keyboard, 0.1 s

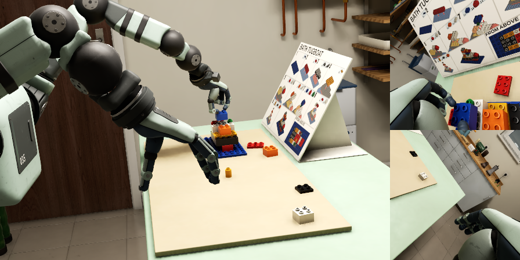R -49 276 737, 0 100 0, 97 0 23, 81, tips 13 -10 103, 18 89 104, 3 89 105, -11 90 102. L 44 371 1505, 5 100 -2, -62 1 -78, 17, tips 14 -19 91, 14 -58 92, 6 -38 53, -8 -36 47. Base. Camera 490, -2 27 96, 100 8 0

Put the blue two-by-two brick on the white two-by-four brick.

L> x15
